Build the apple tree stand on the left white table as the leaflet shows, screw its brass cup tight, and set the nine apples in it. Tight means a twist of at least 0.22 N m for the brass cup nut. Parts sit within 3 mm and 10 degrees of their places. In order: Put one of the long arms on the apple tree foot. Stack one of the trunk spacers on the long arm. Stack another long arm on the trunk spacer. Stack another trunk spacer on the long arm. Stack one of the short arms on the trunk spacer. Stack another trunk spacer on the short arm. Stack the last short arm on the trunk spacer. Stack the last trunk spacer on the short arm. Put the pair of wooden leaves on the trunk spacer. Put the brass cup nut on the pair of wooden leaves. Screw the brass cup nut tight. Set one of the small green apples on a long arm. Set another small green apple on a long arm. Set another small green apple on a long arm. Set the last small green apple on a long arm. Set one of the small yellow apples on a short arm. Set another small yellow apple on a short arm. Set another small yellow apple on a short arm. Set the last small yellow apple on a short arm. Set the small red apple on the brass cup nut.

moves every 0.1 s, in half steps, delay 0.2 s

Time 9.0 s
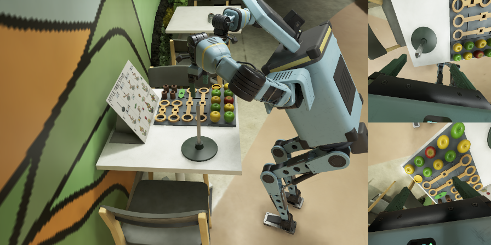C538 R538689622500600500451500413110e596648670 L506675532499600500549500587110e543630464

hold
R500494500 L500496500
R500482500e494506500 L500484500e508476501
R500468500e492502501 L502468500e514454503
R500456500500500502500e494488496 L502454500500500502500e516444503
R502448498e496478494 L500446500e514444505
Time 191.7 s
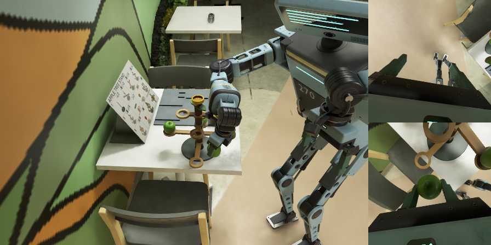C538 R514718477475594523565499576054e531663543 L580646392499600499461500592110e657594386

R444536496515520515500
R450534502513518513500
R454530506513516513500
R465526515511514509500
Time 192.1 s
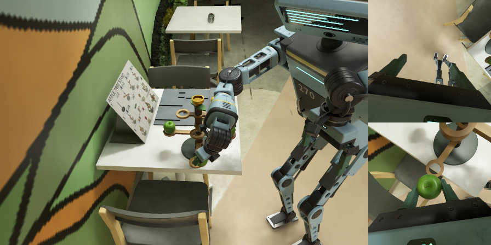C538 R500727474470586541579499561054e541666522 L580646392499600499461500592110e657594386

R475522520506510506500
R485512513
R494504504502502502500
hold
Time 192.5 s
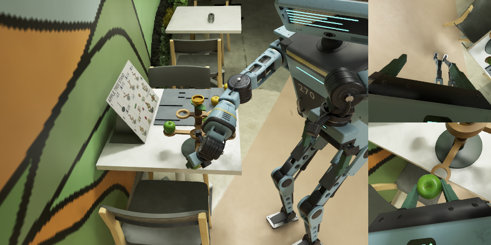C538 R494731476469582548584500554054e547668516 L580646392499600499461500592110e657594386

hold
R500500502
hold
hold
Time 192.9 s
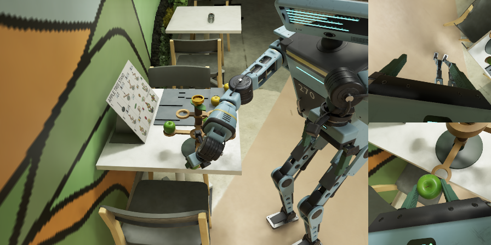C538 R494731476469582549584500554054e548668515 L580646392499600499461500592110e658594386

hold
R503502516
R507504534
R510504547
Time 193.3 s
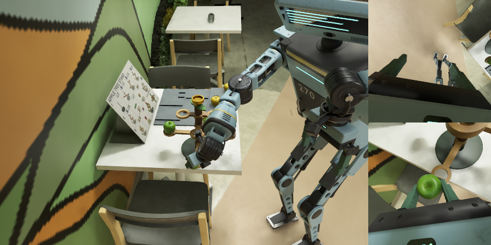C538 R494732477469582549584500554054e548668515 L580646392499600499461500592110e657594386

R514508553500500498500
R511520541
R506530526
R503528512
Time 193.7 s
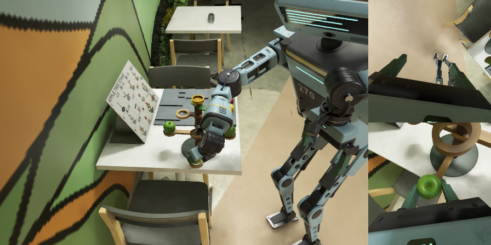C538 R497734488469582548584500554054e537670532 L580646392499600499461500592110e658594386

R500520504
R500512500
hold
hold
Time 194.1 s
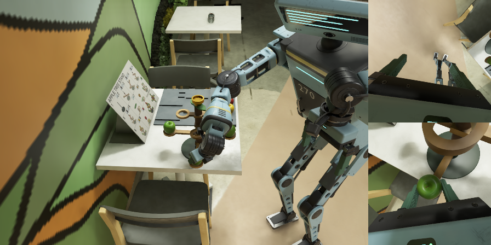C538 R497739489469582549584500554054e538672532 L580646392499600499461500592110e658594386

hold
R500502500500500500513
hold
hold
hold
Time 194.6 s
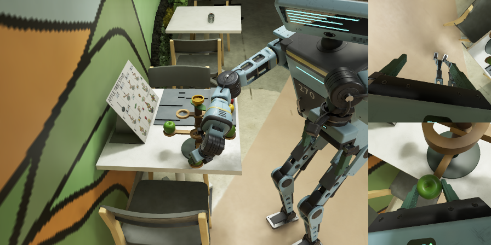C538 R497739489469582549584500554067e538672532 L580646392499600499461500592110e657594386

hold
hold
R506482494
R511460485498498498505
R519436481494488496500
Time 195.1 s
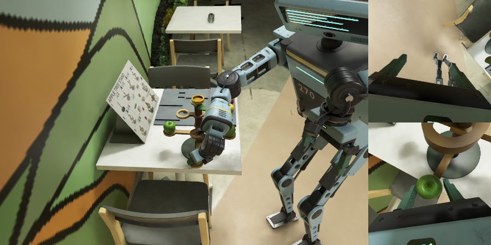C538 R497739489469582549584500554067e538672532 L580646392499600499461500592110e657594386

R527416484489478491500
R534406499483470485500
R539406515478466480500e460434585
R545410533478466476500e467438597
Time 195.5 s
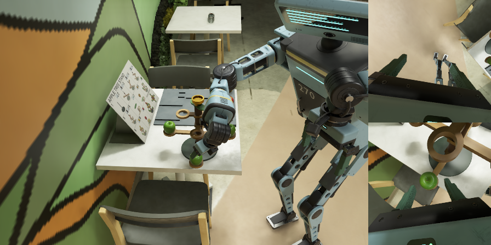C538 R503720485468587536575500566072e532663541 L580646392499600500461500592110e658594386

R550414548480470473500e476436604
R551424564482476473500e485446612
R550432576484482473500e495466615
R545448591486490475500
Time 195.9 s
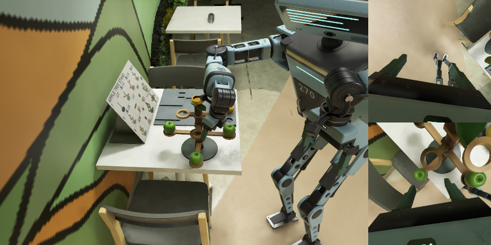C538 R514701495478596515557501582072e526649564 L580646392499600500461500592110e657594386

R538462601488496479500
R530480608493504487500
R523496613497510492500
R517516615502516498500
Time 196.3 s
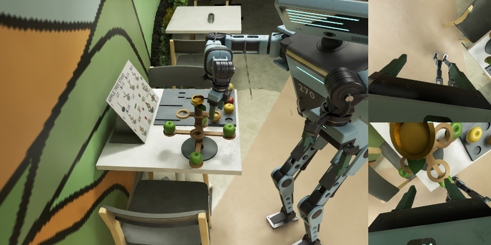C538 R523693517491599505554501584072e529647590 L580646392499600500461500592110e658594386

R509530614506518504500
R502546610511520509500
R500556606513520515500e550510576
R498566598515520517500e547512563
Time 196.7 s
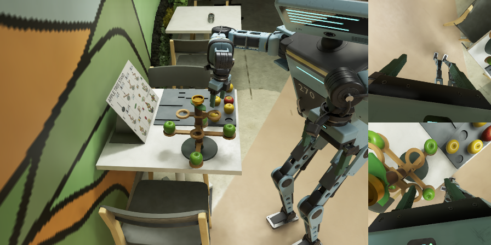C538 R525699542489599510565500576072e539650612 L580646392499600500461500592110e658594386

R497574592519518519500e540518547
R501582586521516518500
R502586578521514518500
R503584564519510519500
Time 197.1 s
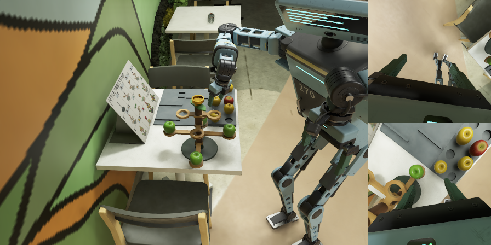C538 R525713561479595523574500567072e547652622 L580646392499600500461500592110e658594386

R506580552517508515500
R505562534511504509500
R503542516506500506500
R502522506
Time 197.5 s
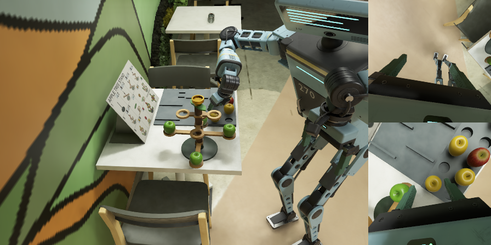C538 R526732574470587538579500561072e551660626 L580646392499600499461500592110e658594386

hold
R500500500
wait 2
R498516500
R498534500
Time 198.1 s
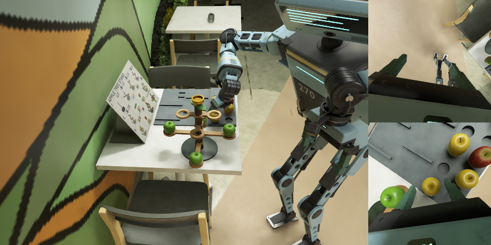C538 R526735575469586540579500562072e551661625 L580646392499600499461500592110e658594386

R500542500e491510489
R500540500
R500534500500502500500
R502530500
